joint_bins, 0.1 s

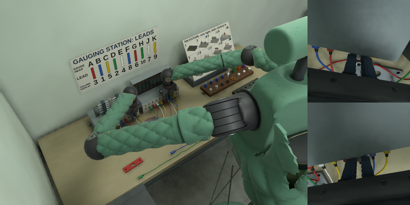R joints 70 1 -99 71 -107 74 -122, 754 235 50, 0 0 -100, 27 -96 0, 11. L joints 38 64 -60 99 -114 75 -132, 681 495 48, 0 0 -100, 27 -96 0, 11. Torso joints 931. Base. Camera -452 634 1332, 68 -17 -72, -29 -96 -5

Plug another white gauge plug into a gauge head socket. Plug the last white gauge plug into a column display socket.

128 127 128 126 129 128 126 0 129 127 128 127 128 128 127 0 128 128 128 128
